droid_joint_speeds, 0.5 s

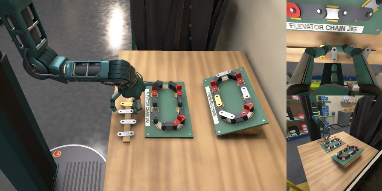R joints 16 -2 102 39 -90 107, 393 -21 30, 0 0 -100, -50 -87 0, 51, tips 0 -16 152, 14 8 153, -59 34 152. Torso joints 805. Base. Camera 398 -681 752, 4 71 -70, 100 -5 1

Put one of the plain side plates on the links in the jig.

[0.00, 0.00, -0.08, 0.00, 0.07, -0.05, 0.66, 0.000, 0.000, 0.000, 0.000, 0.000, 0.000, 0.000, 0.000, 0.000, 0.000, 0.000, 0.000, 0.000]
